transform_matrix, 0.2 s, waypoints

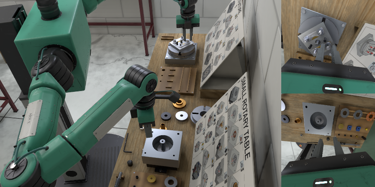R 377 -421 204, 0 0 -100, 3 -100 0, 30. L 611 238 112, 0 0 -100, 99 -13 0, 20. Base. Camera 410 -1024 906, -5 74 -67, 99 -4 -12
right matrix: 1.000 0.029 -0.001 0.377 0.029 -1.000 0.000 -0.421 -0.001 0.000 -1.000 0.204; gripper: 0.030
left matrix: 0.134 0.991 -0.004 0.611 0.991 -0.134 -0.001 0.238 -0.002 -0.004 -1.000 0.112; gripper: 0.020
base: 0.000 0.000 0.000

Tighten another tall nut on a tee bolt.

right matrix: 1.000 0.029 0.007 0.377 0.029 -1.000 -0.001 -0.421 0.007 0.001 -1.000 0.204
left matrix: 0.136 0.991 -0.004 0.612 0.991 -0.136 -0.001 0.238 -0.002 -0.004 -1.000 0.109; gripper: 0.000
